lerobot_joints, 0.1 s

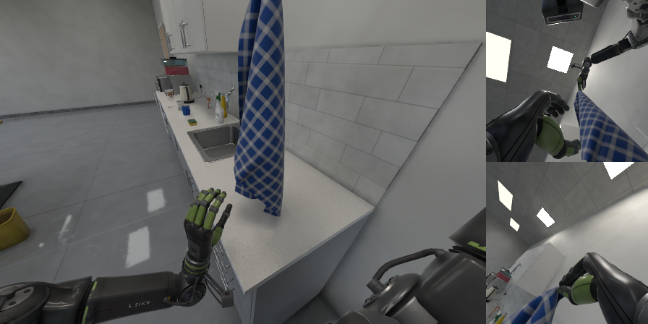R joints 3 135 44 99 55 -51 71, 463 -311 698, 91 -24 -33, 33 -5 94, 0, tips 16 39 125, 21 49 125, 6 48 126, -13 47 122, -27 49 109. L joints 71 9 -117 98 -96 -91 143, 374 -136 217, 49 -79 38, 20 -32 -93, 59, tips 15 -10 124, 21 -84 125, 4 -84 125, -12 -85 122, -28 -87 109. Torso joints 445. Head -28 33. Camera 101 -43 524, 74 -39 -55, -47 -88 0
{"right_j1.pos": 2.9, "right_j2.pos": 135.0, "right_j3.pos": 44.2, "right_j4.pos": 98.8, "right_j5.pos": 55.2, "right_j6.pos": -50.8, "right_j7.pos": 70.7, "right_grip.pos": 0, "right_thumb_x.pos": 16.2, "right_thumb_y.pos": 38.7, "right_thumb_z.pos": 125.0, "right_index_x.pos": 21.1, "right_index_y.pos": 48.8, "right_index_z.pos": 125.2, "right_middle_x.pos": 5.9, "right_middle_y.pos": 48.1, "right_middle_z.pos": 126.0, "right_ring_x.pos": -12.6, "right_ring_y.pos": 46.5, "right_ring_z.pos": 122.1, "right_little_x.pos": -27.2, "right_little_y.pos": 48.9, "right_little_z.pos": 109.0, "left_j1.pos": 70.7, "left_j2.pos": 9.3, "left_j3.pos": -117.1, "left_j4.pos": 98.2, "left_j5.pos": -96.0, "left_j6.pos": -91.2, "left_j7.pos": 143.4, "left_grip.pos": 62, "left_thumb_x.pos": 15.2, "left_thumb_y.pos": -9.9, "left_thumb_z.pos": 124.1, "left_index_x.pos": 21.0, "left_index_y.pos": -84.4, "left_index_z.pos": 125.4, "left_middle_x.pos": 4.1, "left_middle_y.pos": -84.1, "left_middle_z.pos": 125.1, "left_ring_x.pos": -12.4, "left_ring_y.pos": -84.9, "left_ring_z.pos": 121.6, "left_little_x.pos": -27.5, "left_little_y.pos": -87.2, "left_little_z.pos": 109.4, "t1.pos": 445.2, "pan.pos": -28.0, "tilt.pos": 33.1}

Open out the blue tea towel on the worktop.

{"right_j1.pos": 3.7, "right_j2.pos": 132.5, "right_j3.pos": 43.3, "right_j4.pos": 99.4, "right_j5.pos": 54.5, "right_j6.pos": -44.6, "right_j7.pos": 64.2, "right_grip.pos": 0, "right_thumb_x.pos": 20.5, "right_thumb_y.pos": 77.3, "right_thumb_z.pos": 104.1, "right_index_x.pos": 18.6, "right_index_y.pos": 27.7, "right_index_z.pos": 114.8, "right_middle_x.pos": 4.9, "right_middle_y.pos": 36.6, "right_middle_z.pos": 119.5, "right_ring_x.pos": -12.6, "right_ring_y.pos": 47.3, "right_ring_z.pos": 122.0, "right_little_x.pos": -27.5, "right_little_y.pos": 49.3, "right_little_z.pos": 109.3, "left_j1.pos": 70.7, "left_j2.pos": 9.3, "left_j3.pos": -117.1, "left_j4.pos": 98.1, "left_j5.pos": -96.0, "left_j6.pos": -91.1, "left_j7.pos": 143.4, "left_grip.pos": 62, "left_thumb_x.pos": 15.3, "left_thumb_y.pos": -9.7, "left_thumb_z.pos": 124.1, "left_index_x.pos": 21.0, "left_index_y.pos": -84.5, "left_index_z.pos": 125.4, "left_middle_x.pos": 4.1, "left_middle_y.pos": -84.9, "left_middle_z.pos": 125.2, "left_ring_x.pos": -12.5, "left_ring_y.pos": -85.1, "left_ring_z.pos": 121.6, "left_little_x.pos": -27.4, "left_little_y.pos": -88.0, "left_little_z.pos": 109.4, "t1.pos": 445.2, "pan.pos": -28.0, "tilt.pos": 33.2}
